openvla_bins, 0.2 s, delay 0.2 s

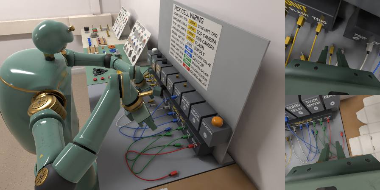R 34 104 686, 48 62 62, 29 56 -78, 22. L 50 2 1172, 45 58 67, 41 53 -74, 29. Camera 742, 0 -81 -58

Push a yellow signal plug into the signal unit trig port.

128 128 128 128 128 128 50 128 137 134 128 127 126 67
